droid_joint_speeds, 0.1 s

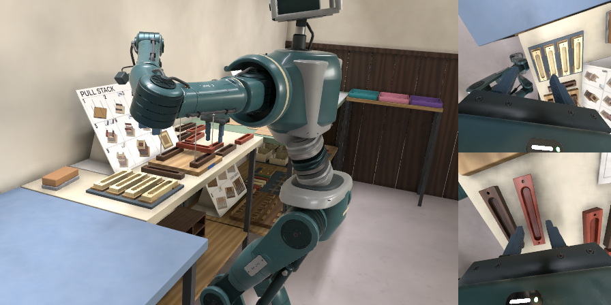R joints 90 51 -106 106 -95 75 140, 440 -234 45, 0 0 -100, 100 9 0, 45. L joints 91 86 -69 134 106 -106 -62, 290 330 225, 0 0 -100, 93 -37 0, 66. Torso joints 364. Base. Camera -401 1114 493, 47 -83 -30, -86 -51 6

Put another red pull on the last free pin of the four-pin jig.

[-0.10, -0.03, -0.04, -0.04, -0.10, -0.10, 0.11, 0.59, 0.00, 0.01, 0.00, 0.00, 0.00, 0.00, -0.01, 0.40, 0.000, 0.000, 0.000, 0.00]
